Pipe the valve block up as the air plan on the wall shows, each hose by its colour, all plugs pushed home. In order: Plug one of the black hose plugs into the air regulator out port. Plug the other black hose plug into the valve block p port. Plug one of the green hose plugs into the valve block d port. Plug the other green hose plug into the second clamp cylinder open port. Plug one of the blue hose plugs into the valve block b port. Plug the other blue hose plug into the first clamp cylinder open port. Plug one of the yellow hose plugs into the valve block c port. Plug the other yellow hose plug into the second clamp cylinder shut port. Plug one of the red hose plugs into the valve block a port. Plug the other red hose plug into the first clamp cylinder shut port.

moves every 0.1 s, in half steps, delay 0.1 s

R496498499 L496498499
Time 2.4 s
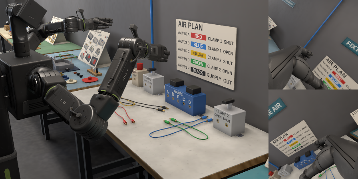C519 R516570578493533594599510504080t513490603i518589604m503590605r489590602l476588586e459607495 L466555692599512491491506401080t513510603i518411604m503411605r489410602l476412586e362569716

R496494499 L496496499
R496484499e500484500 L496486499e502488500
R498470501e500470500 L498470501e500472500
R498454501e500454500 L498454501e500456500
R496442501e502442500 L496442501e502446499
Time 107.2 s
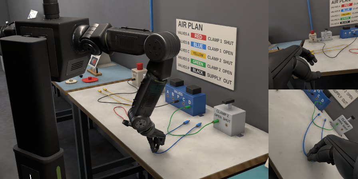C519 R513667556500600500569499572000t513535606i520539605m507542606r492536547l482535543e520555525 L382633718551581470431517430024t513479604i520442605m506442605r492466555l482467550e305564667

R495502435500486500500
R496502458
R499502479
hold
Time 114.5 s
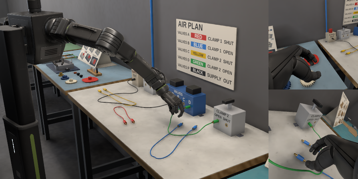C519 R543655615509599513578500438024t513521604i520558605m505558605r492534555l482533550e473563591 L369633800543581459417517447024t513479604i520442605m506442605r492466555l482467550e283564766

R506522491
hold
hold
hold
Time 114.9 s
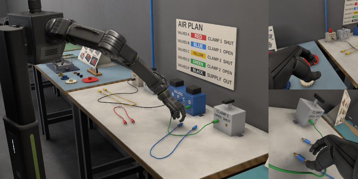C519 R544658614510599513578500437024t513521604i520558605m505558605r492534555l482533550e474565593 L370633799543581460417517447024t513479604i520442605m506442605r492466555l482467550e283564766

hold
hold
R503518503500502500500
R508534508500504500500
R508544508
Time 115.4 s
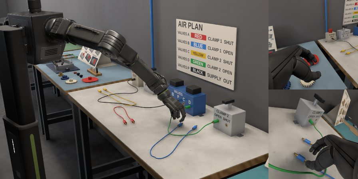C519 R544660615510599512578500437024t513521604i520558605m505558605r492534555l482533550e475566594 L370633800543581460417517447024t513479604i520442605m506442605r492466555l482467550e283564766

R506540508500504498500
R501530502
R498522500
hold
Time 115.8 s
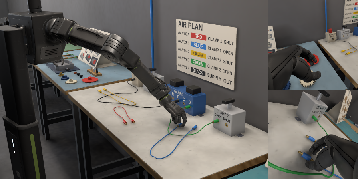C519 R545666616510599512576500436024t513521604i520558605m505558605r492534555l482533550e477570598 L370633800543581460417517447024t513479604i520442605m506442605r492466555l482467550e283564766

R498506500
hold
hold
hold
Rt500505500i500495500m500496500
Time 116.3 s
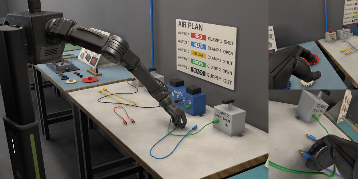C519 R545667616511599512576500435024t513521604i520558605m505558605r492534555l482533550e477571598 L370633800543581460417517447024t513479604i520442605m506442605r492466555l482467550e283564766

hold
Ri500495500m500496500
Rt499504500i500495500m500496500
Rt499504500i500495500m500496501
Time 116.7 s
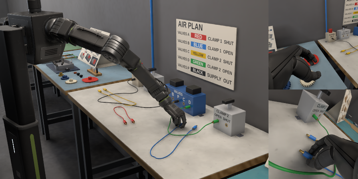C519 R545667616511599512576500435013t513526605i520552605m505554605r492534555l482533550e477571598 L370633800543581460417517447024t513479604i520442605m506442605r492466555l482467550e283564766

Rt500504500i500494500m500496501
Rt500499500i500499500m500496501
Ri500500499m500495500
Rm500494500
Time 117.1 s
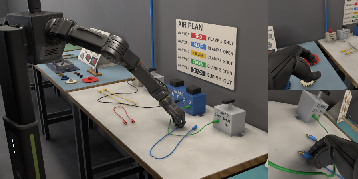C519 R545667616511599512576500435011t512526605i520550606m506549606r492534555l482533550e477571598 L369633800543581460417517447024t513479604i520442605m506442605r492466555l482467550e283564766

Rm500494500
Rt501506498i500498499m500499499
Rt501512497i499495499m499498498r500500499l501500499
Rt501517495i499493498m499496497r500500497l501500498
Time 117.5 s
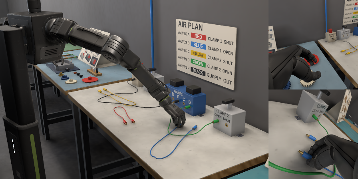C519 R545667616511599512576500435008t513527604i520549605m506547605r492534555l482533550e477571598 L369633800543581460417517447024t513479604i520442605m506442605r492466555l482467550e283564766

Rm499494497
R498488501502502499500t501513496r500500498l501500498
R495468503508504494500i498493498r500500498l500500498
R491448510518508486500t501514495r500500498
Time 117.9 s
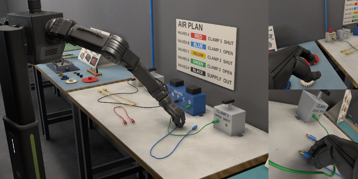C519 R545666616512598514576500435007t512528604i520549605m505547605r492534552l483533547e477570597 L370633800543581460417517447024t513479604i520442605m506442605r492466555l482467550e283564766

R487442520525510479500r500500498l500500498
R480444532530514476500
R475452545532518477500r500500498l500501498
R469460563533520481500
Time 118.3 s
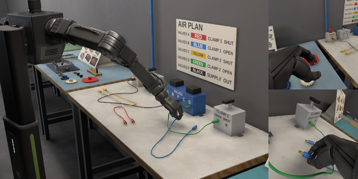C519 R543656622525593527571501429007t512529604i520549606m505547605r492534550l482533545e473564592 L369633799543581460417517447024t513479604i520442605m506442605r492466555l482467550e283564766

R463466580532522487500
R455474596530524497500r500501499l500501499
R448480609528526504500
R443488618523526514500
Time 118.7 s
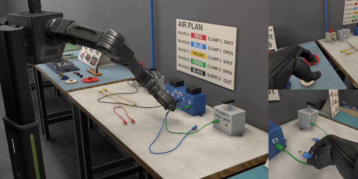C519 R536651637534586538560511421007t512529604i520549606m505547605r492535548l482535543e474564592 L370633800543581460417517447024t513479604i520442605m506442605r492466555l482467550e283564766

R442494622518526519500r499501499
R445504621512524526500e536534558
R450512618505522530500
R460522608498518533500
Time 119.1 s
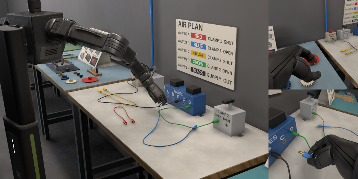C519 R527652657529587541546525415007t512529604i520549606m505548605r491535547l482535543e479570601 L370633800543581460417517447024t513479604i520442605m506442605r492466555l482467550e283564766

R474530594492516533500
R488532577491512531500
R503526558493508523500
R510516537494506515500
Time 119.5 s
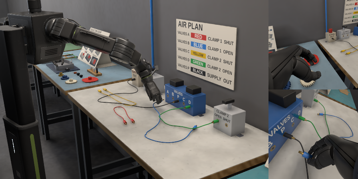C519 R525657671516592535534528410007t512529604i520549606m505548605r491535547l482535543e484577615 L370633800543581460417517447024t513479604i520442605m506442605r492466555l482467550e283564766

R508508518
hold
hold
hold
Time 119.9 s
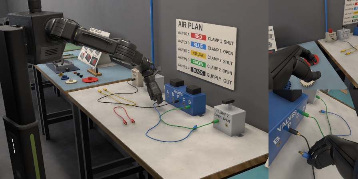C519 R525658674514593534532528409007t512529604i520549606m505548605r491535547l482535543e485578618 L369633800543581460417517447024t513479604i520442605m506442605r492466555l482467550e283564766

hold
R520498509498496501500
R539496517495492503500
R548496522495492503500
R544496523495494503500
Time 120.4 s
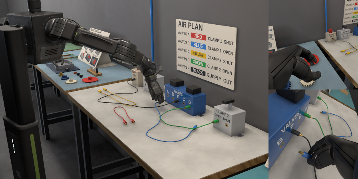C519 R529658675512594532534527410007t512529604i520549606m505548605r491535547l482535543e486579622 L369633800543581460417517447024t513479604i520442605m506442605r492466555l482467550e283564766

R537496519498496501500
R531496516
R526498512
R520498509
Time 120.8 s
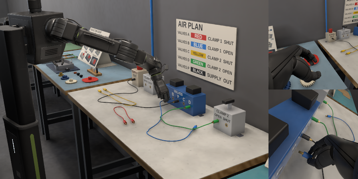C519 R536658679510595531535526410007t512529604i520549606m505548605r491535547l482535543e487580628 L370633800543581460417517447024t513479604i520442605m506442605r492466555l482467550e283564766

R517498508
R517498508
R516498510
R516498512e505498524
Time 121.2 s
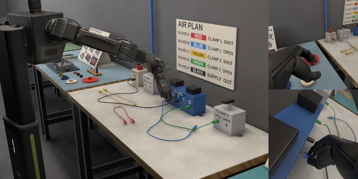C519 R539658680510595531536526410007t511529604i519549605m505548605r491535547l482535543e487581630 L369633800543581460417517447024t513479604i520442605m506442605r492466555l482467550e283564766

R514498510
hold
hold
hold
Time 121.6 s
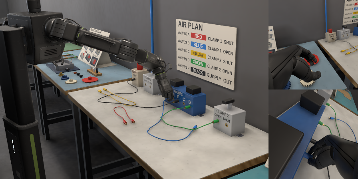C519 R540657681510595531535526410007t510529604i519549606m504548605r491535547l482535543e488581632 L369633800543581460417517447024t513479604i520442605m506442605r492466555l482467550e283564766

Rt503510497i499495498m500494498
R505500505t501503499i500498499m500498499
Rt500499500i500501500m500501500
Rt500499500i500501500m500501500
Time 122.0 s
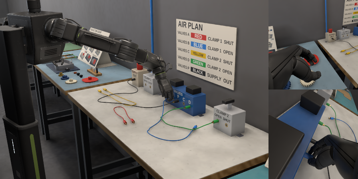C519 R540657681510595531535526410009t510529604i520550606m504550605r491535547l482535543e488581632 L369633800543581460417518447024t513479604i520442605m506442605r492466555l482467550e283564766

Rt501498500i500502500m500501500
Rt500497500i500502500m500501500
Rt501495500i500505499m501505499r500500501l500500501
Rr500499504l500499503
